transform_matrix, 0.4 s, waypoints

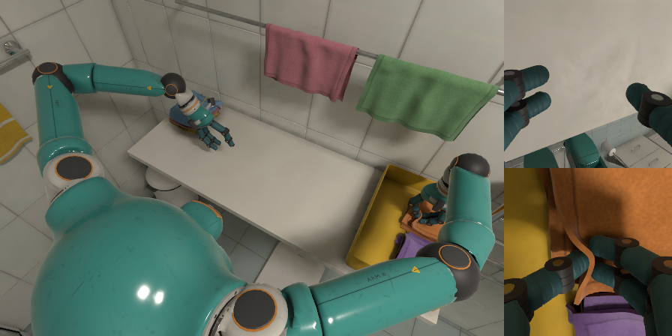R 593 -434 904, 1 3 -100, 3 -100 -3, 0, tips 0 -7 144, 12 9 146, -12 9 145. L 439 181 976, 15 -54 -83, 5 -83 55, 59, tips 0 39 145, 12 -38 147, -12 -37 147. Base. Camera -11 -280 1667, 48 37 -79, 58 -81 -2
right matrix: 1.000 0.027 0.006 0.593 0.027 -0.999 0.032 -0.434 0.007 -0.032 -0.999 0.904; gripper: 0.000; thumb: 0.000 -0.007 0.144; index: 0.012 0.009 0.146; middle: -0.012 0.009 0.145
left matrix: 0.988 0.046 0.150 0.439 0.121 -0.831 -0.543 0.181 0.100 0.554 -0.826 0.976; gripper: 0.059; thumb: 0.000 0.039 0.145; index: 0.012 -0.038 0.147; middle: -0.012 -0.037 0.147
base: 0.000 0.000 0.000

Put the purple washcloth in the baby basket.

right matrix: 1.000 0.027 0.006 0.599 0.027 -0.999 0.032 -0.425 0.007 -0.032 -0.999 0.902; thumb: 0.000 -0.001 0.141; index: 0.012 0.003 0.143; middle: -0.012 0.003 0.143
left gripper: 0.060; middle: -0.012 -0.038 0.147
